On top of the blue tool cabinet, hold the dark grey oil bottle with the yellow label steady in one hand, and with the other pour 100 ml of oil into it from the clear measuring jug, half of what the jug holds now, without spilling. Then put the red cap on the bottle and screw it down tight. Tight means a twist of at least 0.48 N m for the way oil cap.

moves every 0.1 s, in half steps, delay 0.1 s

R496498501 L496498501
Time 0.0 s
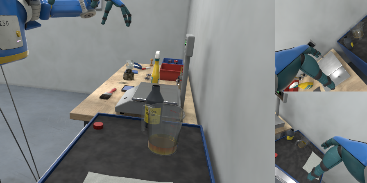C517 R453495415500600500599500487096t515488623i521606624m504606625e376496377 L471511539500600500401500513096t515512623i521394624m504394625e421495616

R496502501 L496502501
R498514501e503518501 L498514501e502518499
R498530501e503536501 L499532503e502536499
R498546501e500548500 L499548503e500548500
R499552503e497550499 L499552503e500550500
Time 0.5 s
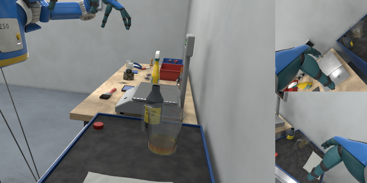C517 R453499415500600500599500487096t515488623i521606624m504606625e376499377 L471515539500600500401500513096t515512623i521394624m504394625e421498616

R499552503e500550500 L498550501e500550500
R496544501e503548501 L496544501e500548500
R496544501e503550501 L496544501e502550499
R496542501e503546501 L496542501e502548499
R496536501e503542501 L498538501e501542497
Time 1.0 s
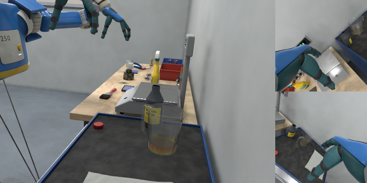C517 R453512415500600500599500487096t515488623i521606624m504606625e375511377 L471528539500600500401500513096t515512623i521394624m504394625e421510616

R498524501e508536503 L498526501e503536497
R498510501
hold
hold
hold
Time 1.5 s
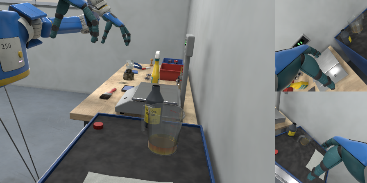C517 R453517415500600500599500487096t515488623i521606624m504606625e376518377 L472533539500600500401500513096t515512623i521394624m504394625e422517616

hold
hold
Rt500498500i500503499m500501500
Rt500491496i500510495m500506497
Rt500484491i500518489m500515491
Rt501480487i500519487m500517489
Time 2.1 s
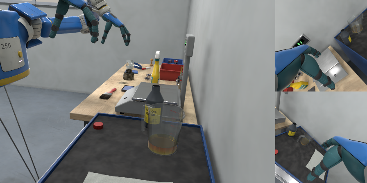C517 R453517415500600500599500487096t515485622i521609623m504608625e376518377 L472533539500600500401500513096t515512623i521394624m504394625e421517616

Rt500484487i500517486m500517487
Rt501490491m500512490
Rt499496496i500505494
Rt499498498
Rt500502501i500498502m500498502
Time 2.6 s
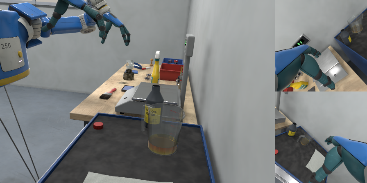C517 R453517415500600500599500487096t516464607i521629608m504630609e376518377 L471533539500600500401500513096t515512623i521394624m504394625e421517616

R504508500506502498500t500502501i500498502m500498501 L503502497496500500500
R515522499510504494500t500501500 L509508490487500501500
R530540495520506490500t500504504i500494505m500495504 L518516480478498500500
R542554492525508488500t500505505i500492506m500493506 L525524471470498501500
R548566492531508486500t500510509i500494505m500489509 L531530464467498502500
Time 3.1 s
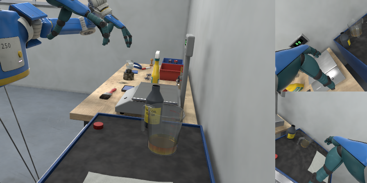C517 R458523415504599510599497483096t515467609i521625611m504626611e375521376 L474535536500599490401501513096t515512623i521394624m504394625e421519616

R552570491533508485500t500510507i500492505m500493505e487574501 L535532463462498502500
R552572491534510483500t500509505i500490507m500489507 L535532463462498502500
R553574493534510483500t500506503i500493505m500493505 L535534463462498502500
R554576494535510485500t500504503i500489507m500489507 L537538462462498502500
R555574494535510485500t500505503i500494504m500495503 L540542463461496500500
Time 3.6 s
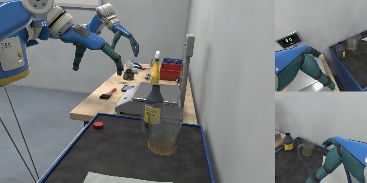C517 R472541414518591537596491474096t515480618i521613620m504613622e371538377 L483544525498592460401503511096t515512623i521394624m504394625e421531615

R554574494535512485500t500506504i500494503m500496502 L541546463461496500500
R549568494533512485500t501500500i500499500m500501499 L544548464462498502500
R544564496533512485500t500502500i500501499e504574533 L545548466463500504500
R544564496533514485500t500501500e505574536 L545548468461500504500
R544564498534514487500t500499499i500506496m500503498e507570540 L545550468461498504500
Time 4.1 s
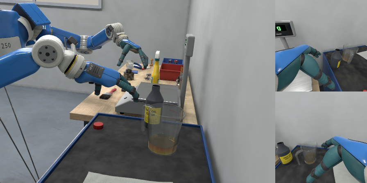C517 R486558413533574559592489462096t515483621i521605624m504609624e371557382 L495555515497574433400504508096t515512623i521394624m504394625e421547611

R544564498534514487500t500500501i500504498m500499501e510564543 L547552467463498504500
R545566500534512487500t501496497i500512494m500505497 L551556465463500504500
R545568500534512487500t501498499i501506497m500499501 L551558465464500505500
R547566499534514487500t500495497i500509495m500506496 L551560465464498505500
R547566499535514486500t499499499i500504497m500500501 L553560465463498504500
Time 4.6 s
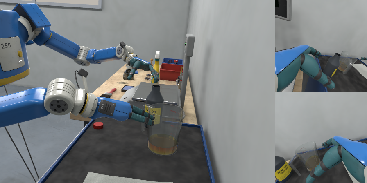C517 R498574413546550573586493450096t516481620i521610623m504612623e373572393 L508568505494548413400502507096t515512623i521394624m504394625e421563600

R543562501532512488500t499496497i500506495m500507495 L552556467463500504500
R539558500528512489500t500497498i500503498m501500500 L546550469467500504500
R530544501522510491500t501495497i500507495m500505496 L534538476475498503500
R522530500517508494500t499497498 L521528483484498502500
R510514503509504495500t498498498 L512514491489498500500
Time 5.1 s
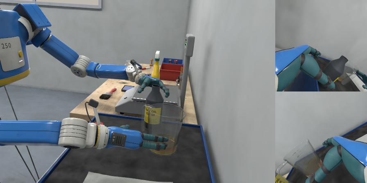C517 R509588413557526578581500441096t516476617i521616619m504617619e379581406 L520580497493523403400500507096t515512623i521394624m504394625e422574580

R501504502503502497500t499499499
R498496501
L496496501500500500500
hold
hold
hold
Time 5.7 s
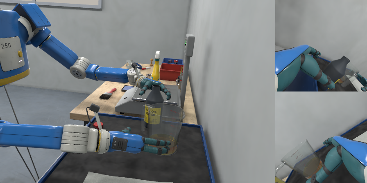C517 R510589413558523578580500440096t515475616i521619617m504619617e381583409 L521582496494520402400500507096t515512623i521394624m504394625e422575575

R497494503 L495494504
R495492504 L495492504
L495494504
hold
hold
hold
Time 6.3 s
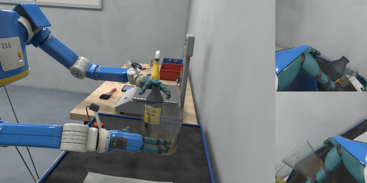C517 R509589413558523578580500440096t515475616i521619617m504619617e381583409 L520581497494520402400500507096t515512623i521394624m504394625e422575576

R509504518500506500500 L497500486
R519512533500512500500 L497504469
R527516548500514500500e517512532 L497506458
R531514546500514500500 L496506456
R530508544 L496506456
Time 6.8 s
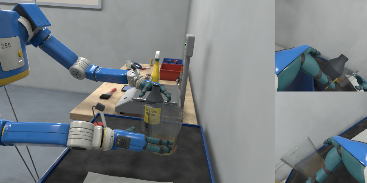C517 R514592419564524573576500435096t515475616i521619617m504619617e382584412 L520583490494520402400500507096t515512623i521394624m504394625e422575573

R528504541500504500500 L494506457
R529500536 L494506457
R528498534 L494506457
R527496532 L495504459
R524496529 L496502467
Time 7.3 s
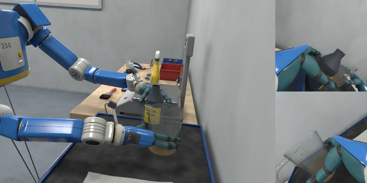C517 R522593428566523572574500432096t515475616i521619617m504619617e388584418 L520585479493520402400500507096t515512623i521394624m504394625e423575565

R514496520 L497500480
hold
hold
Rt500502501i500492504m500495503 Lt500496501i500505501m500505500
Rt500505503
Ri500495503m500495503 Li500507501m500505500
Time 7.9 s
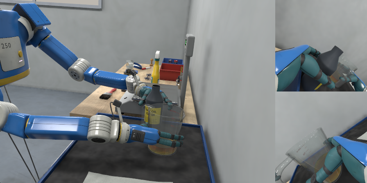C517 R525593431566523572574500432096t515475616i521618617m504618618e392582421 L520586476494520402400500507096t515511623i521396625m504395625e424574561

Ri500501499m500496503 Lt500493500i500506500m500505500
Rt501498498m500496503 Lt500494500i500505500m500505500
Rt501497498m500496503 Lt500495500i500504500m500505500
Rm500495503 Lt500495500i500505500m500505500
Ri500501499m500495502 Lt500494500m500505500
